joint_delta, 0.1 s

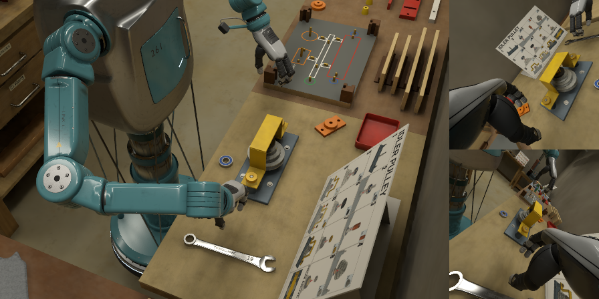R joints 41 58 -37 90 98 -77 -65, 446 -318 952, 0 1 -100, 16 99 1, 48, tips 15 15 124, 24 78 125, 7 78 126. L joints 87 42 -91 135 46 -80 77, 396 91 1036, 0 0 -100, -94 34 0, 60, tips 15 -9 125, 21 -84 125, 4 -84 125. Torso joints 369. Base. Camera 730 -896 1899, -30 60 -74, 91 40 -4

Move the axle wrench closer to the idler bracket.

R578446480332505385322501t500499500i500500500m500500500 L500500500500500500500501t500500500i500500500m500500500 B500500500
